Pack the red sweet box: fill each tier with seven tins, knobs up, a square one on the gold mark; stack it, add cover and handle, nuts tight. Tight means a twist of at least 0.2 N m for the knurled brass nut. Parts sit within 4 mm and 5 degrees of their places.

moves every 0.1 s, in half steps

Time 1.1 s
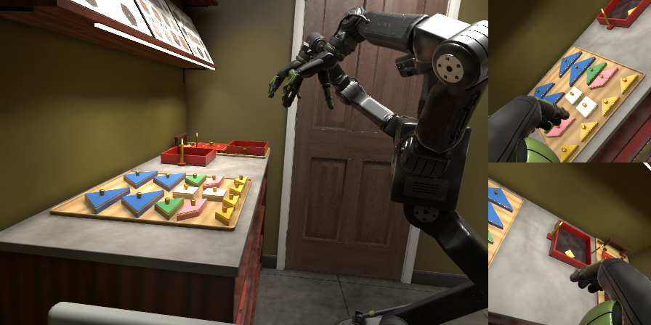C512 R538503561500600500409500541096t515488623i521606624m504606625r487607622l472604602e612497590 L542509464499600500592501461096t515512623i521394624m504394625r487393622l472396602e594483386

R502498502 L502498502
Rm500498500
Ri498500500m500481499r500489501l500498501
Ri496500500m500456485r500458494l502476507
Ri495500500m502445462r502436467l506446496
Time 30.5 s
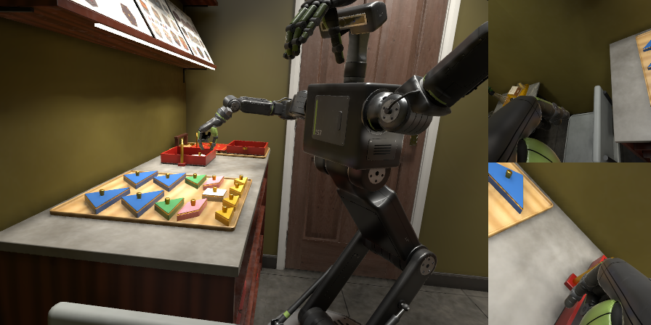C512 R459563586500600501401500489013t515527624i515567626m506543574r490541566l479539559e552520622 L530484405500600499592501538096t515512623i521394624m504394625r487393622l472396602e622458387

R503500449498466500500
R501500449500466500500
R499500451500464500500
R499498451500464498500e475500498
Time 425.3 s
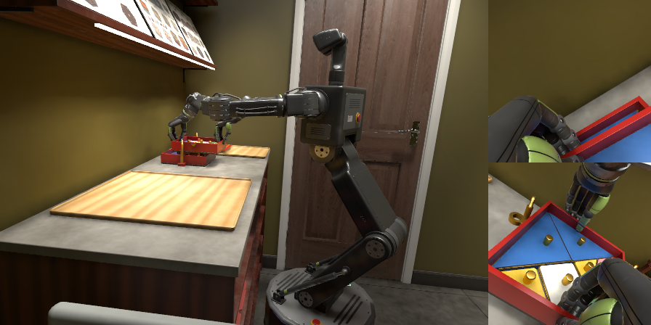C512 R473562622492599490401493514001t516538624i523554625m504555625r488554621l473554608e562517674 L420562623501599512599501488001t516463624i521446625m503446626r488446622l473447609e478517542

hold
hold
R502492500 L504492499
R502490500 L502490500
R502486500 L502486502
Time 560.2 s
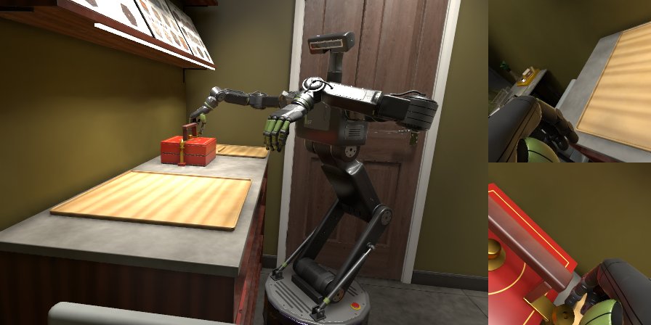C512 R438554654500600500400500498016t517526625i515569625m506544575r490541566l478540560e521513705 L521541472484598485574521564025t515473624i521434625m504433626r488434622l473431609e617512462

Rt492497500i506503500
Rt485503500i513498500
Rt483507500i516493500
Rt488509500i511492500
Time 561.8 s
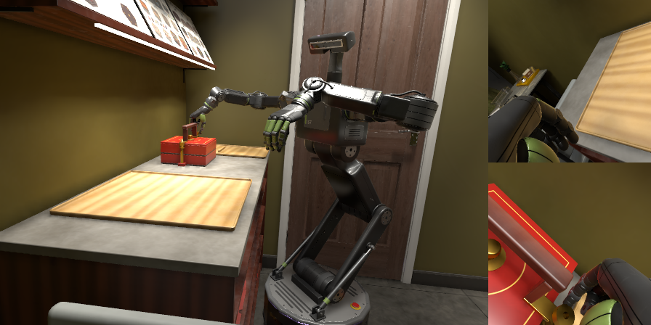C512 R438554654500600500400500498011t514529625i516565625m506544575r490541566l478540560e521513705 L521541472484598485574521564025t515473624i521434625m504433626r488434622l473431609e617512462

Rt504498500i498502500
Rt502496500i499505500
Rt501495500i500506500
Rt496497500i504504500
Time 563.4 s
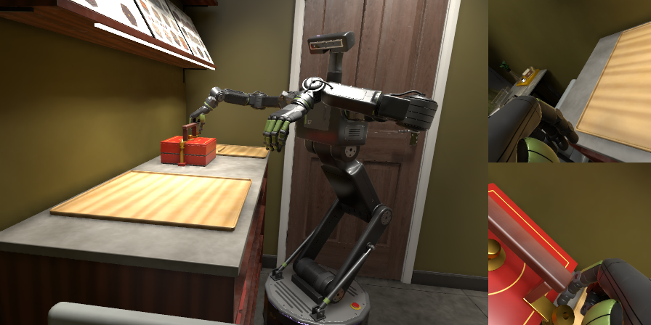C512 R438555654500600500400500498007t505532624i524563625m506544575r490541566l478540560e521513705 L520541472484598485574521564025t515473624i521434625m504433626r488434622l473431609e617512462

Rt512506498i493493498
Rt511507498i493492498
Rt510508498
Rt506498500i497501500
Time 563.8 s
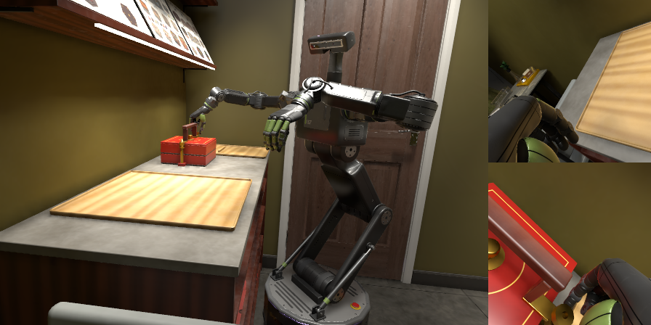C512 R438555655500600500400500498010t514530625i515565625m506544575r490541566l478540560e521513705 L521541473484598485574522564025t515473624i521434625m504433626r488434622l473431609e617512462

Rt504496500i499504500
Rt502494500i499506500
Rt498496500i501504500
Rt491499500i508501500
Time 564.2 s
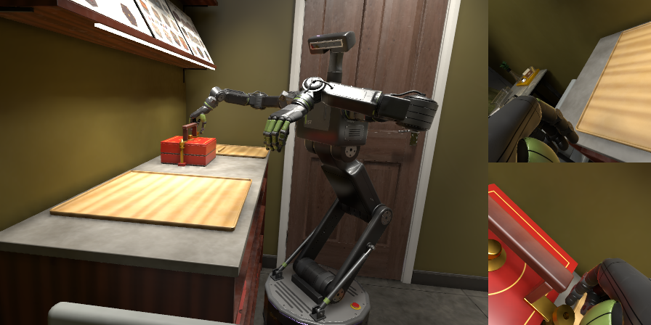C512 R438554654500600500400500498018t515524625i515571626m506544575r490541566l478540560e521513705 L521541472484598485573521564025t515473624i521434625m504433626r488434622l473431609e617512462

Rt484504500i514496500
Rt484507500i516493500
Rt490508500i510492500
Rt499509500i502491499
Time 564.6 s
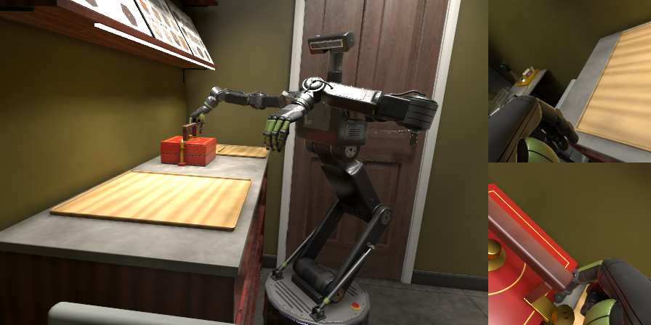C512 R438554654500600500400500498010t498530625i532564626m506544575r490541566l478540560e521513705 L521541472484598485574521564025t515473624i521434625m504433626r488434622l473431609e617512462

Rt506511499i495490498
Rt508511499i493490497
Rt508505499i495494498
Rt508504500i495494498
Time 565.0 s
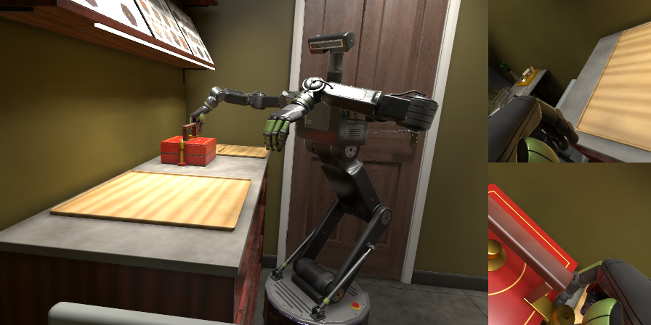C512 R438554654500600500400500498002t502535625i528560625m506544575r490541566l478540560e521513705 L521541472484598485574521564025t515473624i521434625m504433626r488434622l473431609e617512462

Rt509504499i495495498
Rt510504498i494495497
Rt510505498i493495497
Rt511506497i493494497
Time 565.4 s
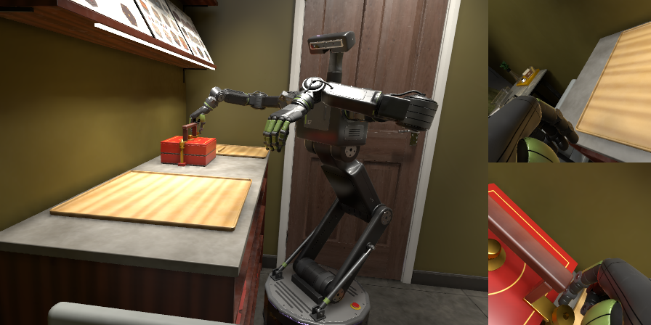C512 R438555654500600500400500498008t508531624i522564625m506544575r490541566l478540560e521513705 L521541472484598485574521564025t515473624i521434625m504433626r488434622l473431609e617512462

Rt510507498i493493498
Rt509508498
Rt507509497
Rt503497500i498503500
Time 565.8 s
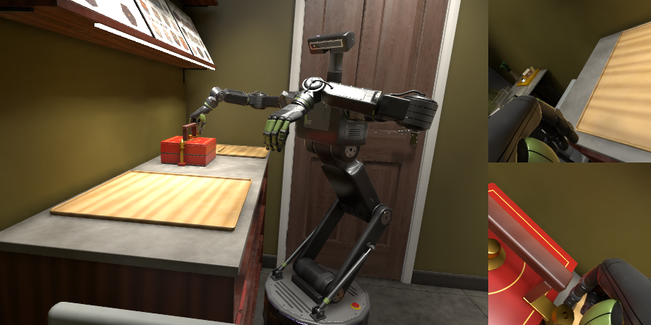C512 R438555654500600500400500498010t516530624i516565625m506544575r490541566l478540560e521513705 L521541472484598485574522564025t515473624i521434625m504433626r488434622l473431609e617512462

Rt502494500i499506500
Rt500494500
Rt494497500i505503500
Rt487501500i512499500
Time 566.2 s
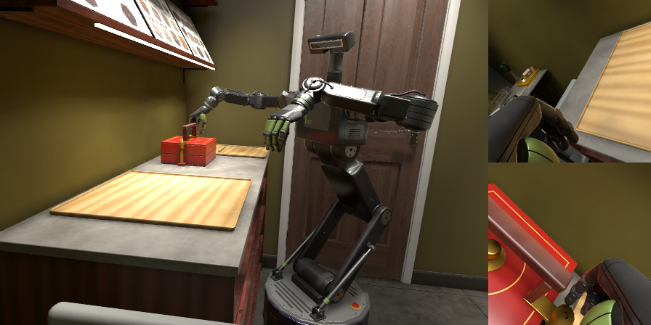C512 R438554654500600500400500498018t514524624i518570625m506544575r490541566l478540560e521513705 L521541472484598485574521564025t515473624i521434625m504433626r488434622l473431609e617512462

Rt483506500i516494500
Rt486509500i512492500
Rt495509500i505491500
Rt503511499i497490498
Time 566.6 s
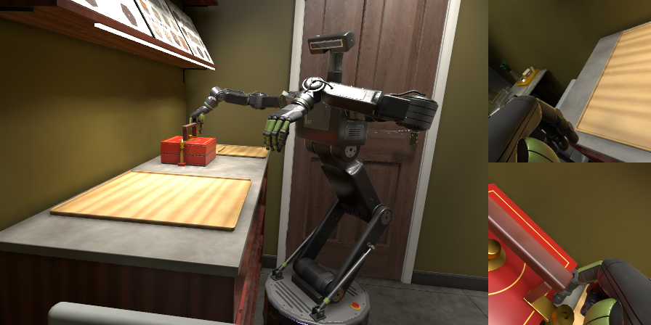C512 R438554654500600500400500498005t499533625i532561625m506544575r490541566l478540560e521513705 L521541472484598485574521564025t515473624i521434625m504433626r488434622l473431609e617512462

Rt508511499i494489498
Rt509506500i495493498
Rt508504500i496495498
Rt508503499i495495497
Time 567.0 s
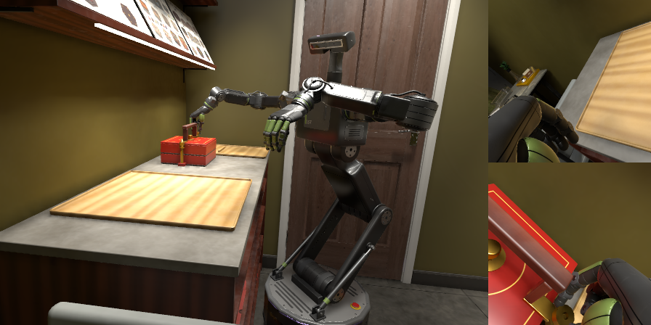C512 R438554654500600500400500498001t502536625i528560625m506544575r490541566l478540560e521513705 L521541472484598485574521564025t515473624i521434625m504433626r488434622l473431609e617512462

Rt509503499i494496498
Rt510504498i493495497
Rt511505498i493495498
Rt512506498i493494498
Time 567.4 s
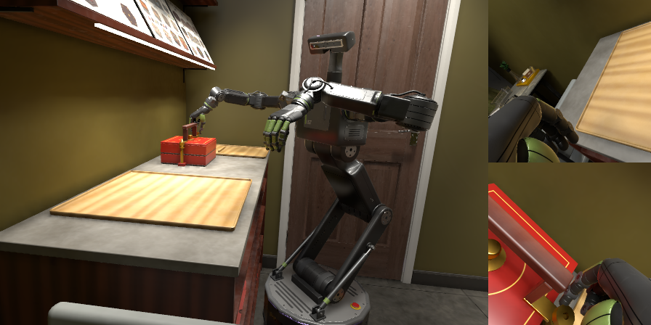C512 R438555654500600500400500498008t508531624i521564625m506544575r490541566l478540560e521513705 L521541472484598485574521564025t515473624i521434625m504433626r488434622l473431609e617512462

Rt511508498i494493498
Rt509509498
Rt504499500i497502500
Rt503496499i499505500
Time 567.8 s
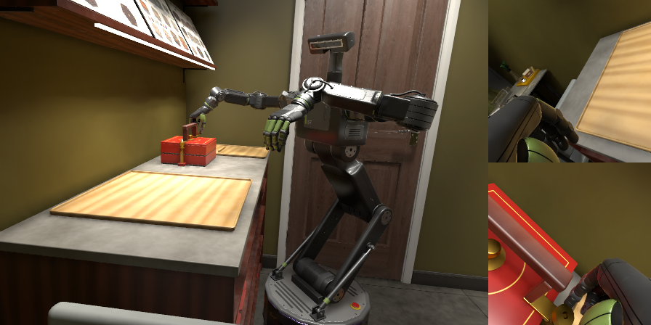C512 R438554654500600500400500498012t516528625i515566625m506544575r490541566l478540560e521513705 L521541472484598485574522564025t515473624i521434625m504433626r488434622l473431609e617512462

Rt502495499i499506500
R502498500t497496500i502504500
Rt489499500i509500500
Rt483504500i515495500
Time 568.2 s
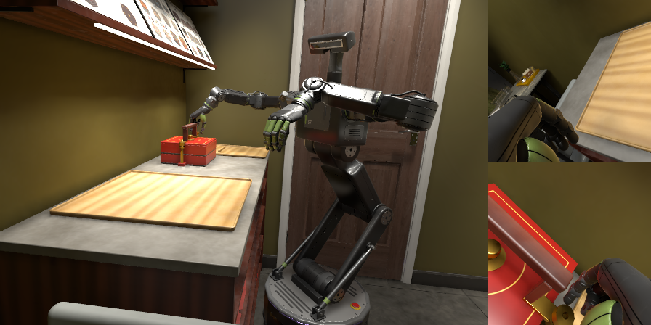C512 R438555654500600500400500498018t510524624i521570625m506544575r490541566l478540560e521513705 L521541472484598485574521564025t515473624i521434625m504433626r488434622l473431609e617512462

Rt484508500i515492500
Rt491509500i508492500
Rt501510500i500491499
Rt508511499i495490498
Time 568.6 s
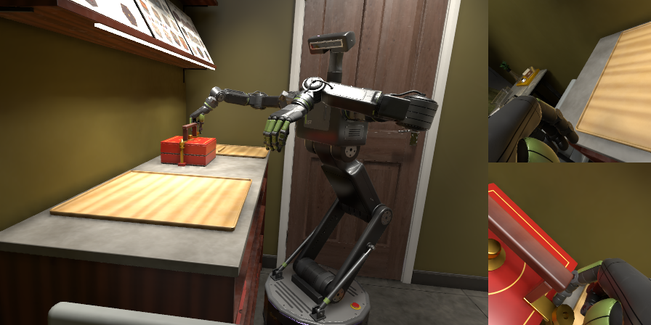C512 R438555654500600500400500498002t500535625i531560625m506544575r490541566l478540560e521513705 L521541472484598485574521564025t515473624i521434625m504433626r488434622l473431609e617512462

Rt508510499i494490497
Rt508505500i495494498
Rt508504500i495494498
Rt509504499i494495498
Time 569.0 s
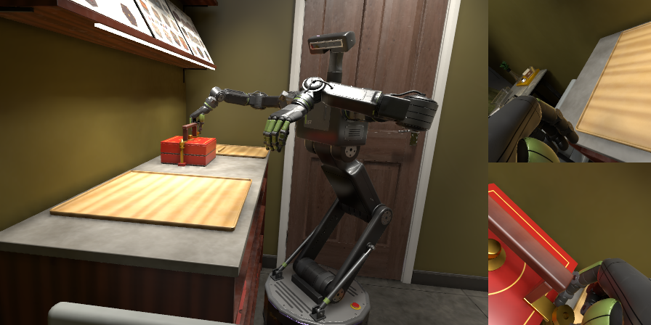C512 R438555654500600500400500498003t502535625i528561625m506544575r490541566l478540560e521513705 L521541472484598485574521564025t515473624i521434625m504433626r488434622l473431609e617512462

Rt510504498i494495497
Rt511505498i493495497
Rt511506498i493494497
Rt511507498i494493498
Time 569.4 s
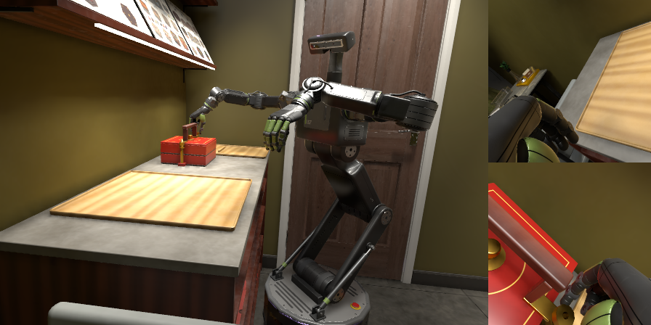C512 R438555654500600500400500498009t509530625i520565625m506544575r490541566l478540560e521513705 L521541472484598485574521564025t515473624i521434625m504433626r488434622l473431609e617512462

Rt510508498i495492498
Rt508509497
Rt503497500i498503500
Rt501494500i499506500
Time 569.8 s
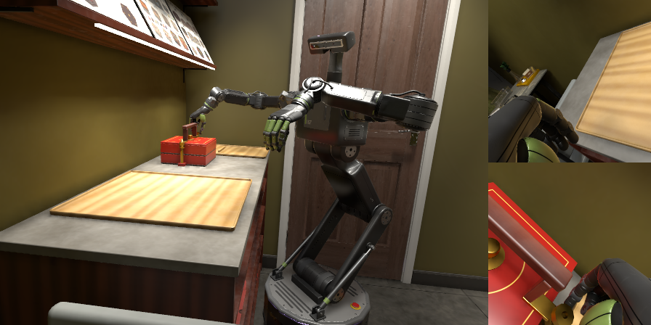C512 R438555655500600500400500498012t515528625i515566625m506544575r490541566l478540560e522513705 L521541473484598485574522564025t515473624i521434625m504433626r488434622l473431609e617512462

Rt499495500i501506500
Rt493498500i507503500
Rt487503500i513497500
R502498500t484507500i515493500
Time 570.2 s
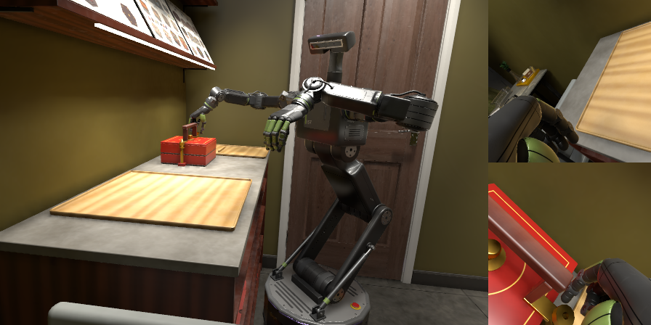C512 R438555654500600500400500498016t505526625i525569625m506544575r490541566l478540560e521513705 L521541472484598485574521564025t515473624i521434625m504433626r488434622l473431609e617512462

Rt489508500i510492500
Rt498509499i503492499
Rt506511499i497490498
Rt509511499i494489498
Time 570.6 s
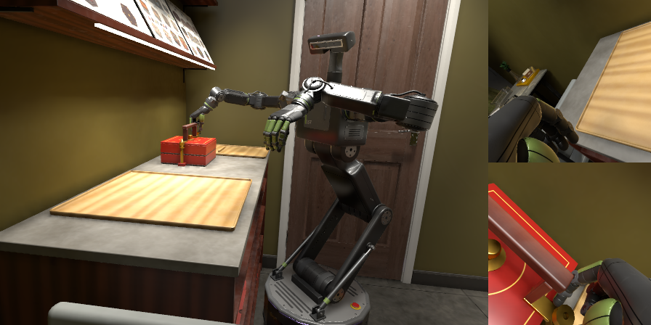C512 R438555654500600500400500498001t501536624i530560625m506544575r490541566l478540560e521513705 L521541472484598485574521564025t515473624i521434625m504433626r488434622l473431609e617512462

Rt508505500i495493498
hold
Rt508504500i496494498
hold
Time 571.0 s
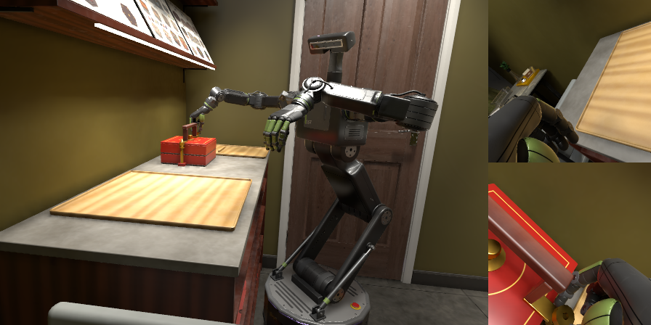C512 R438555654500600500400500498003t502534625i528561625m506544575r490541566l478540560e521513705 L521541472484598485574521564025t515473624i521434625m504433626r488434622l473431609e617512462

Ri496494498
Rt507505499
Ri496494498
Rt507506499
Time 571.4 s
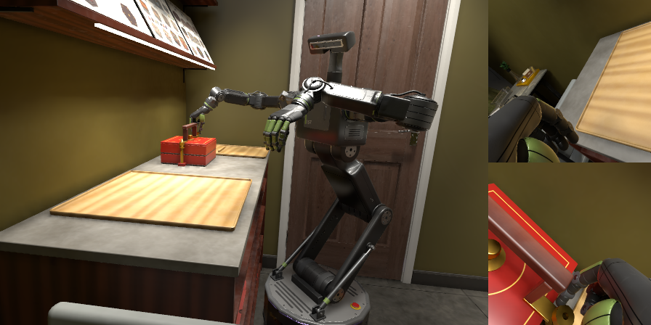C512 R438555654500600500400500498005t504533625i526562626m506544575r490541566l478540560e521513705 L521541472484598485574521564025t515473624i521434625m504433626r488434622l473431609e617512462

hold
Rt504507498
Rt500501499i500499498
Rt497496500i503504500
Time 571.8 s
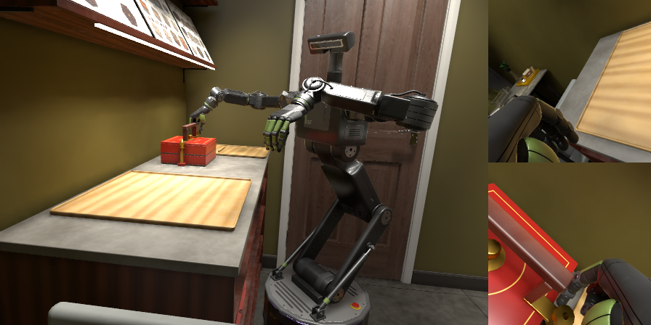C512 R438555654500600500400500498006t504532624i526563625m506544575r490541566l478540560e521513705 L521541472484598485574521564025t515473624i521434625m504433626r488434622l473431609e617512462

Rt497495500i502505500
Rt501494500i499505500
Rt507494500i493505500
Rt511495500i489504500
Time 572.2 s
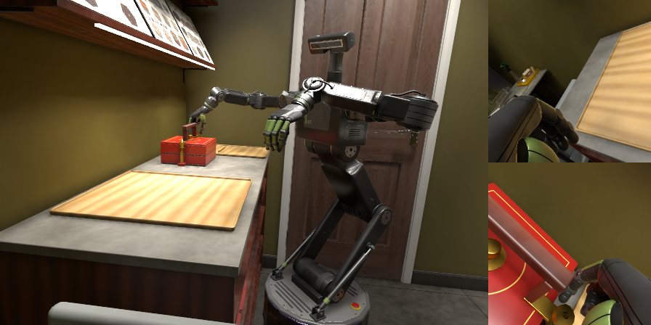C512 R438555654500600500400500498016t507526624i523569625m506544575r490541566l478540560e521513705 L521541472484598485574522564025t515473624i521434625m504433626r488434622l473431609e617512462

Rt501500500i499500500
Rt499500500i499500500
Rt504499500i497500500m500499500r500499500l500499500
Ri494501500l500499499
